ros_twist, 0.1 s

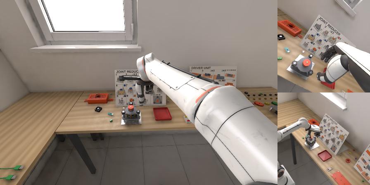R 553 114 187, 0 0 -100, 100 -1 0, 58, tips 22 26 177, 34 105 178, 9 106 178, -14 57 94, -30 55 85. Base. Camera 29 152 586, 83 -4 -56, -5 -100 0

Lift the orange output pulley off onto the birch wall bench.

twist: {linear: {x: 0.028, y: 0.183, z: -0.041}, angular: {x: 0.00, y: 0.00, z: 0.00}}
gripper: {position: 0.058}
thumb: {thumb_x: 0.000, thumb_y: 0.000, thumb_z: 0.000}
index: {index_x: 0.000, index_y: 0.011, index_z: 0.004}
middle: {middle_x: 0.000, middle_y: 0.010, middle_z: 0.004}
ring: {ring_x: 0.000, ring_y: 0.000, ring_z: 0.000}
little: {little_x: 0.000, little_y: 0.000, little_z: 0.000}
cmd_vel: {linear: {x: 0.000, y: 0.000}, angular: {z: 0.00}}
